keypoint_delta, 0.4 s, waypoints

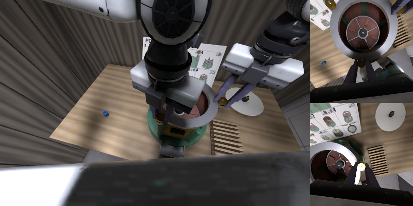R 232 289 204, -1 100 0, 81 0 -58, 28. L 19 288 142, 0 100 0, 86 0 -52, 28. Base. Head -3 56. Camera 524, 0 83 56, 100 0 0

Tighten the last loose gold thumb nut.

R500500499536500517468500487 L499501500468500482533500518 E500500
